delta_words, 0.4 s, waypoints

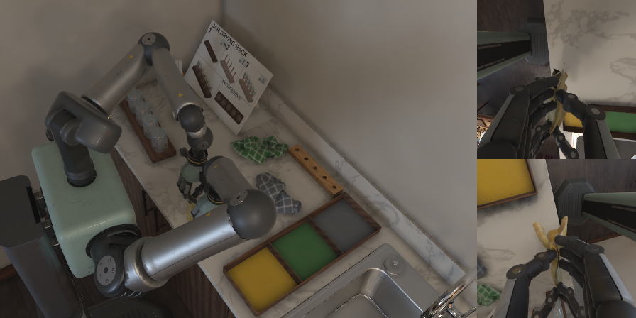R -6 1226 771, -17 98 3, -88 -14 -45, 2, tips 0 -9 143, 23 6 145, 0 11 147, -23 8 146. L -54 1224 871, -7 98 -17, 88 15 46, 1, tips 0 8 143, 23 -6 145, 0 -11 147, -23 -4 145. Base. Camera 2320, 6 76 64, 100 -8 0

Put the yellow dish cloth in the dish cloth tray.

R right 2 near 4 tipaway 0 close 2t500505498i500499499m500495498r500499500 L right 2 near 4 tipaway 0 close 1t500496498i500500500m500505498r500500500 B503400530
